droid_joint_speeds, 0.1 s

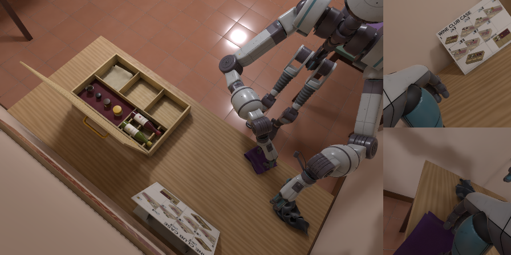R joints 70 27 -54 97 62 -68 -14, 705 42 873, 1 1 -100, 40 92 1, 51, tips 21 23 153, 30 94 155, 6 94 154. L joints 76 27 -36 88 32 -81 26, 897 170 1025, 7 -1 -100, -99 10 -8, 75, tips 21 -10 153, 30 -105 155, 5 -106 154. Torso joints 482. Base. Camera 1336 -141 2197, -37 -17 -91, -58 81 8

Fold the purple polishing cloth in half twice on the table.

[0.00, 0.00, 0.00, 0.00, 0.00, 0.00, 0.00, 0.51, 0.000, 0.000, 0.000, 0.000, 0.000, 0.000, 0.000, 0.000, 0.000, 0.00, 0.00, 0.00, 0.00, 0.00, 0.00, 0.00, 0.37, 0.000, 0.000, 0.000, 0.000, 0.000, 0.000, 0.000, 0.000, 0.000, 0.000, 0.000, 0.000, 0.00]
